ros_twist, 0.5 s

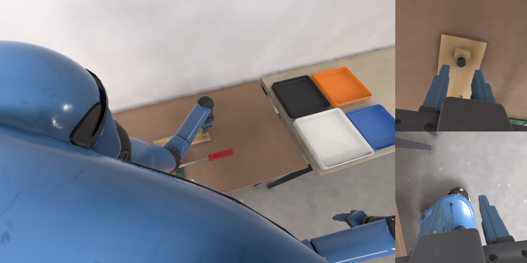R 351 -451 1004, 9 -6 -99, -50 -86 0, 50. L 503 241 877, 0 0 -100, -67 -74 0, 34. Base. Camera 85 33 1746, 39 23 -89, 51 -86 0

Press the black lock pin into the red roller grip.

right_twist: {linear: {x: 0.000, y: 0.000, z: 0.000}, angular: {x: 0.00, y: 0.00, z: 0.00}}
right_gripper: {position: 0.050}
left_twist: {linear: {x: 0.002, y: 0.001, z: -0.017}, angular: {x: 0.00, y: 0.00, z: 0.00}}
left_gripper: {position: 0.037}
cmd_vel: {linear: {x: 0.000, y: 0.000}, angular: {z: 0.000}}
